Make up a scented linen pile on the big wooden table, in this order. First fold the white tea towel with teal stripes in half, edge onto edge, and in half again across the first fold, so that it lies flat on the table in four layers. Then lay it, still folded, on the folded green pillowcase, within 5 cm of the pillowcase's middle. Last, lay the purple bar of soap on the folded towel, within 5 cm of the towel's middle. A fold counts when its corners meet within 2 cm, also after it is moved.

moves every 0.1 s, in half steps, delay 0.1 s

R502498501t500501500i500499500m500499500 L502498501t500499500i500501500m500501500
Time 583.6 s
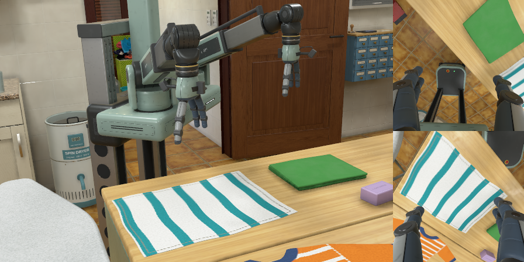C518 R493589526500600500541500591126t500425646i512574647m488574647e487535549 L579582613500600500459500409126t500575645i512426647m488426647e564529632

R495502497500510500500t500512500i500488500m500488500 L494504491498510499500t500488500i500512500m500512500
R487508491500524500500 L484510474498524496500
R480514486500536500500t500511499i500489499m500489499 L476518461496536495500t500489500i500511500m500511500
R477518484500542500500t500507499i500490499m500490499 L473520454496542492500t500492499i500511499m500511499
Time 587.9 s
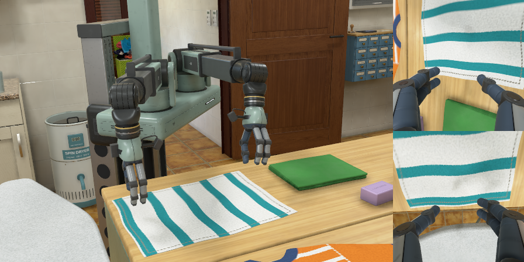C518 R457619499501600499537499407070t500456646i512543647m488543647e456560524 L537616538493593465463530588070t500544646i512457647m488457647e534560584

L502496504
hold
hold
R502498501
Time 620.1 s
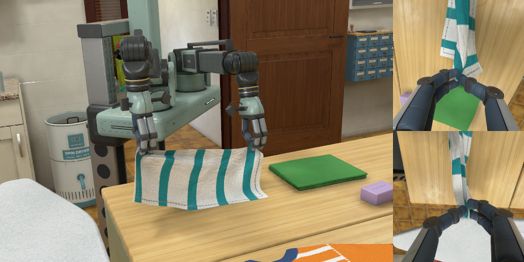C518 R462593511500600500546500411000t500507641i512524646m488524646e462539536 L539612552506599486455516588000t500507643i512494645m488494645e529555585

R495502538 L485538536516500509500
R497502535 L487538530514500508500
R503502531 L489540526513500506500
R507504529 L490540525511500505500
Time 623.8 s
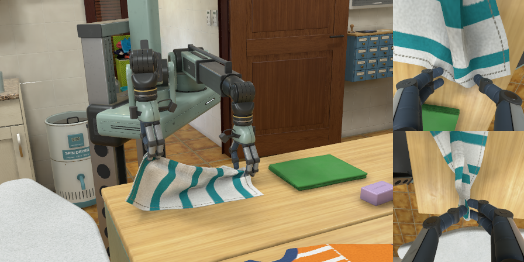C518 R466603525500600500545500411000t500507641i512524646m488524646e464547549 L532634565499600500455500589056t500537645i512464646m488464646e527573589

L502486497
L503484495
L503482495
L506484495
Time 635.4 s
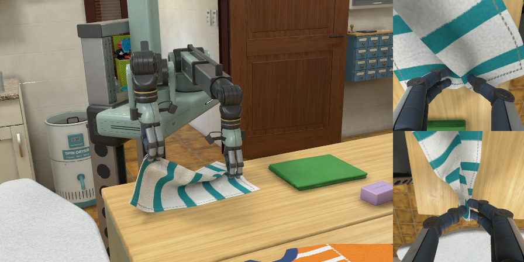C518 R466604525500600500545500411000t500507641i512524646m488524646e464548549 L524637565501600499479501598027t500524645i512480647m488481647e519575591

Li500506500m500505500
Lt500495500i500506500m500505500
Lt500495500i500506500m500506500
Lt500495500i500506500m500506500
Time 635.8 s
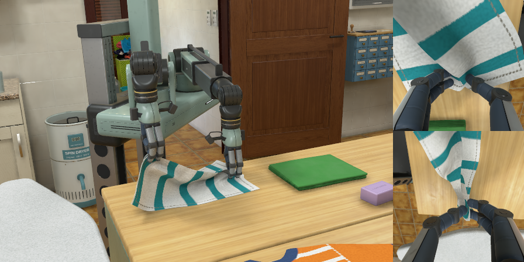C518 R466604525500600500545500411000t500507641i512524646m488524646e464548549 L524637565501600499479501598018t500520646i512486647m488485647e519575591

Lt500495500i500507500m500506500
Lt500500499i500507499m500507499
Li500507499m500507499
Lt500501500i500507499m500507499
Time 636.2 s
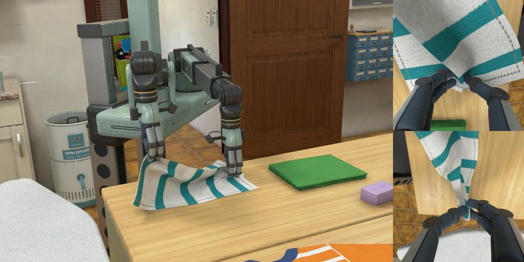C518 R466604525500600500545500411000t500507641i512524646m488524646e464548549 L524637565501600498479502598012t500519646i512490647m488490647e519575591

Li500506499
Lt500501501i500506500m500506500
Li500506499m500506499
Lt500496499i500504498m500503498
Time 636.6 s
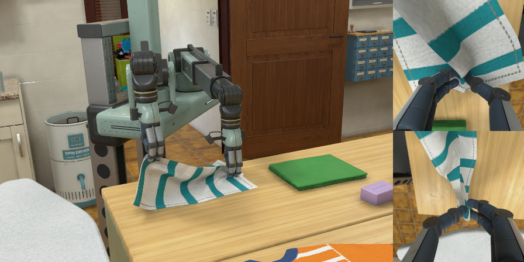C518 R466604525500600500545500411000t500507641i512524646m488524646e464548549 L524637565501600498479502598009t500521646i512495648m488495647e519575591

Lt500486495i500510495m500510495
Lt500478491i500516492m500515492
Lt500476489i500519490m500516491
Lm500515492
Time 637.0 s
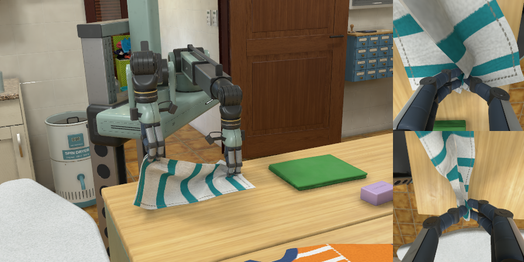C518 R466604525500600500545500411000t500507641i512524646m488524646e464548549 L524637565500600499479501598000t500515644i512499645m488499645e519575591

hold
hold
hold
hold
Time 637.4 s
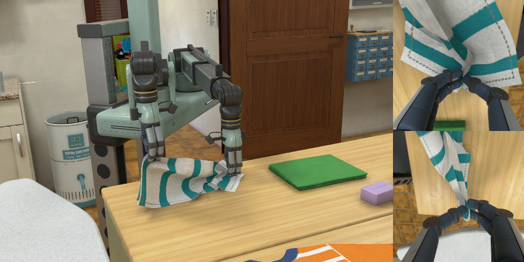C518 R466604525500600500545500411000t500507641i512524646m488524646e464548549 L524637565501600499479501598000t500515644i512499645m488499645e519575591

hold
hold
hold
hold
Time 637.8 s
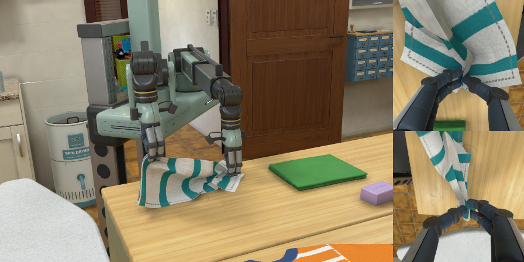C518 R466604525500600500545500411000t500507641i512524646m488524646e464548549 L524637565501600499479501598000t500515644i512499645m488499645e519575591

hold
hold
hold
hold
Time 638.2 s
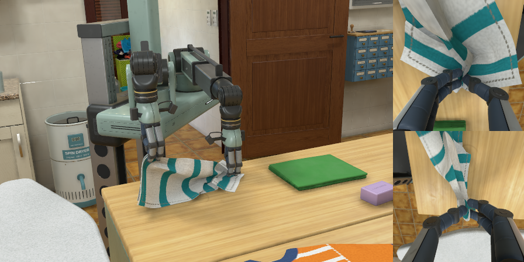C518 R466604525500600500545500411000t500507641i512524646m488524646e464548549 L524637565501600499479501598000t500515644i512499645m488499645e519575591

hold
hold
hold
hold
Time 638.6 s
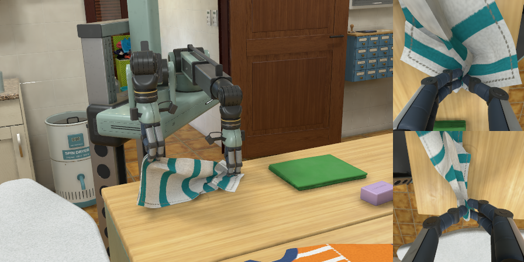C518 R466604525500600500545500411000t500507641i512524646m488524646e464548549 L524637565501600499479501598000t500515644i512499645m488499645e519575591

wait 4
R502494501 L500484503
R500488500 L502466501
R501484498 L506448499500498500500
R500482497 L510438497497494500500t500481491
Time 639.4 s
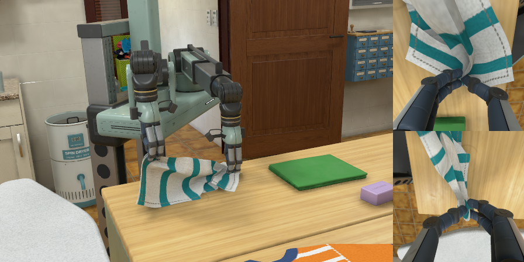C518 R466603525500600500545500411000t500507641i512524646m488524646e464547549 L524633565501600499479501598000t500514644i512500645m488499645e519571591

R499484492 L517428493497488500500
R496484488 L523422492496484499500
R496484485 L528418488496482499500
R496482485 L528416488494482498500
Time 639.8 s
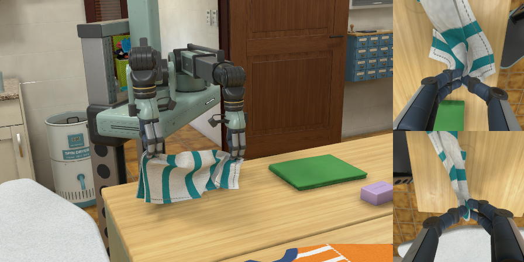C518 R465600522500600500546500411000t500507641i512524646m488524646e464545547 L528619564501600496470504595000t500514644i512500645m488499645e522560590

R496484485 L529418486494480498500
R497484483 L530420485493480500500
R500486476 L534426475490482498500
R504486466 L537436465486484495500
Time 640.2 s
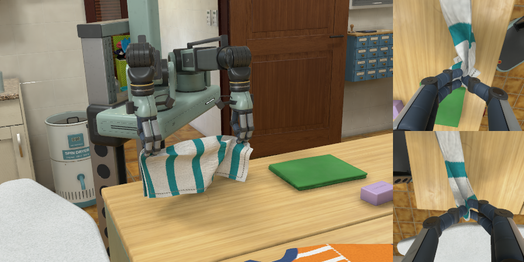C518 R464598519500600500546500411000t500507641i512524646m488524646e463543543 L533605560502600492459508591000t500514644i512500645m488500645e526548589

R513490450 L537454450478490489500
R521496439 L540470440469494485500i500515492
R528500429 L543484432462498481500
R529500427 L543492428461500480500
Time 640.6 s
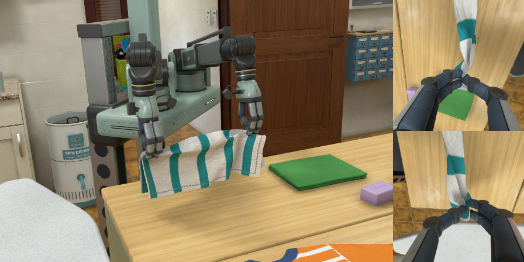C518 R467597509500600501546501411000t500507641i512524646m488524646e466541533 L540598549511596476456526586000t500513644i512499646m488500645e527544588

R530500426 L545498426461500480500
R530500426 L545498426461500480500
R528502425 L545498426461500480500
R527502431 L542498429462500481500
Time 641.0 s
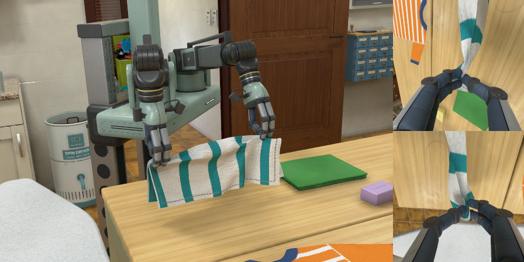C518 R474597493500600501546501411000t500507641i512524646m488524646e471541519 L548598533523584452461553575000t500513644i512499646m488500645e528549587

R517500451 L531498453473500486500
L518498478
hold
hold
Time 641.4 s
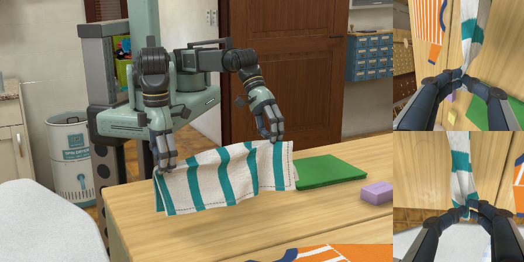C518 R475598489500600501546501411000t500507641i512524646m488524646e473541513 L550597527527579445463561570000t500513644i512499646m488500645e528552586

hold
hold
hold
hold
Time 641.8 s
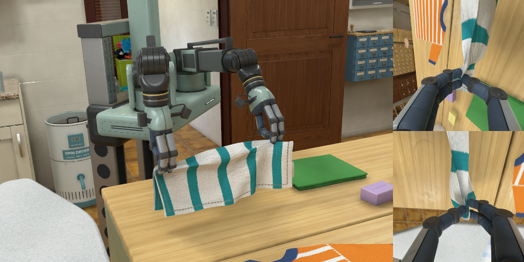C518 R475598489500600500546500411000t500507641i512524646m488524646e473541513 L550597527527579444463562570000t500513644i512499646m488500645e528552586

hold
hold
hold
hold
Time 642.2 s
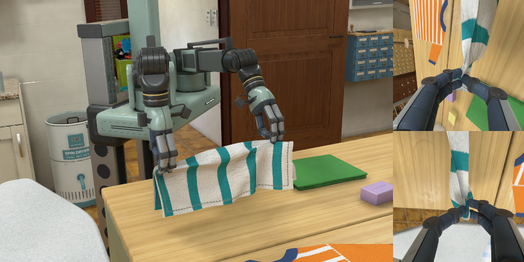C518 R475598489500600500546500411000t500507641i512524646m488524646e473541513 L550597527527579444463562570000t500513644i512499646m488500645e528552586

hold
hold
hold
hold
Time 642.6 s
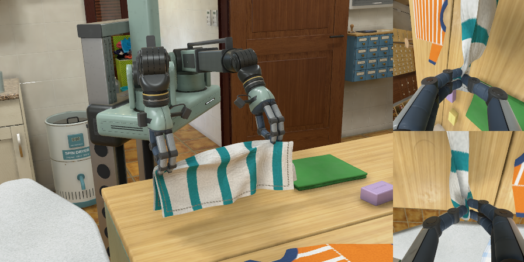C518 R475598489500600500546500411000t500507641i512524646m488524646e473541513 L550597527527579444463562570000t500513644i512499646m488500645e528552586

hold
hold
hold
hold
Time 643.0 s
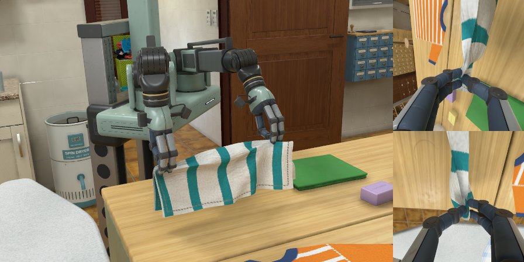C518 R475598489500600500546500411000t500507641i512524646m488524646e473541513 L550597527527579444463562570000t500513644i512499646m488500645e528552586

hold
hold
hold
hold
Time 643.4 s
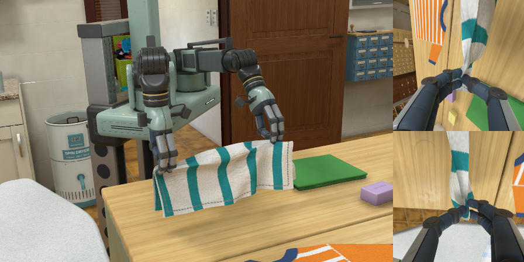C518 R475598489500600500546500411000t500507641i512524646m488524646e473541513 L550597527527579444463562570000t500513644i512499646m488500645e528552586

hold
hold
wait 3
R502516504 L505524506
R506534509 L504546508503502500500
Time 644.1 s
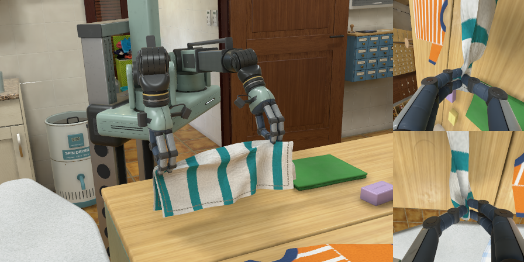C518 R475598489500600500546500411000t500507641i512524646m488524646e473542513 L550597527527579444463562570000t500513644i512499646m488500645e528553586

R506546516 L501562516504502501500
R499548526 L496560524506500502500
R487544542 L484552540508500503500
R475538556 L475540553511500505500
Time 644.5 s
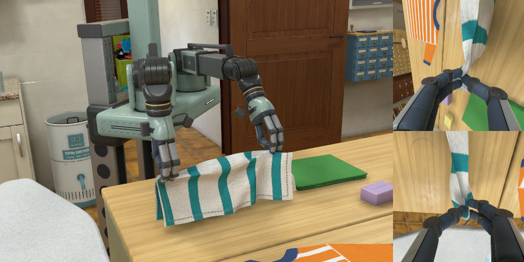C518 R476607493500600500546500411000t500507641i512524646m488524646e473549518 L549609531526581447463559572000t500513644i512500646m488500645e528561588

R468534566 L470532564513502506500
R466532569 L467528567513500506500
R466530569 L467526567513500506500
R465530568 L467526567513500506500
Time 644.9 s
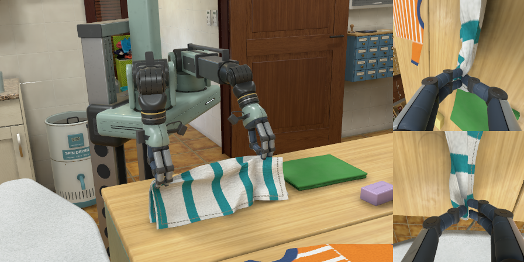C518 R470613505500600500546500411000t500507641i512524646m488524646e468555530 L544615542523585453461552576000t500513644i512500646m488500645e524564596

R466530566 L468526566514500508500
R468530566 L470526564514500508500
R470530564 L472526564516500509500
R468530563 L472528564518502510500
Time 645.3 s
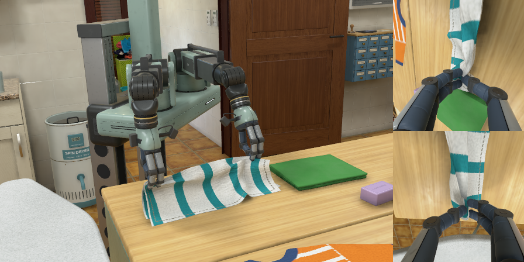C518 R464619516500600500546500411000t500507641i512524646m488524646e463560542 L538620554519590461459544580000t500513644i512500646m488500645e521566603

R468530563 L471528563519502511500
R468530563 L472530561522500511500
R467530560 L472530561522500511500m500514493
R467530560 L472528561522500511500
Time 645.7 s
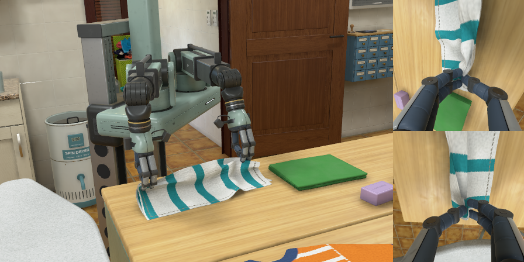C518 R458625528500600500546500411000t500507641i512524646m488524646e458565553 L532626565513595472457531585000t500513644i512499646m488500645e519568607

R470528557 L473526556519500511500t500481491
R472526554503500500500 L476526552519500511500
R475526546504500501500 L481524545519500511500
R477524540507500500500 L482524539520502509500i500516491
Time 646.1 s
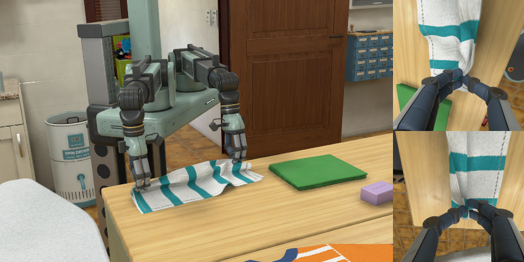C518 R453630536500600501546501411000t500507641i512524646m488524646e454570562 L527630574507598482455519587000t500514644i512500646m488501645e518570610

R479522537507500500500 L485522536519502508500m500514492
R481520533507500500500 L486520534518502510500
R486514524 L491514523
hold
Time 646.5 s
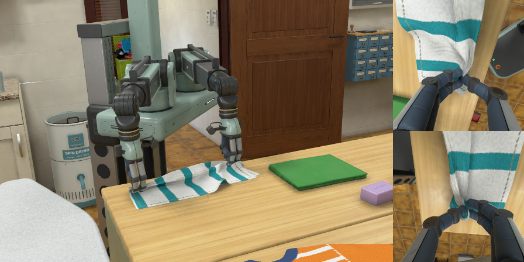C518 R450634543501600505546504411000t500507641i512524646m488524646e451573565 L524634580502600493455507589000t500514644i512499646m488501645e518572609

hold
hold
R507478493497500500500 L505484496498500499500
R512456486494500501500 L510462490495500497500
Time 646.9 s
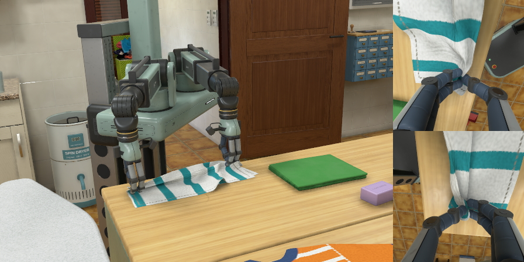C518 R449634544500600505546504411000t500507641i512524646m488524646e451572566 L524634581501600494455506589000t500513644i512499646m488501645e518572609

R517440480490500500500 L511446484493500495500
R519434477488502499500 L515436479491500496500
R522426469485502497500 L518428471486500492500
R524418463483500493500 L523420464482500490500
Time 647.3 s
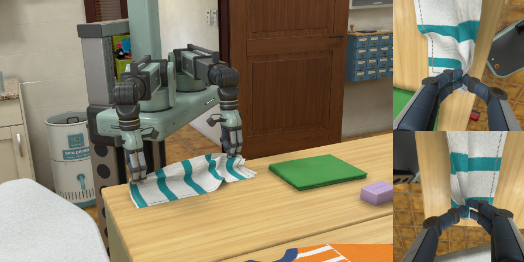C518 R453622539502600497545496411000t500507641i512524646m488524646e453564566 L527621576505599487455514588000t500514644i512500646m488501645e518564609

R524414458480500491500 L523416460480500491500
R523416457478500489500 L523418457478500489500
R526420452478500489500 L526422452478500489500
R528426446479500488500 L530428447476500488500
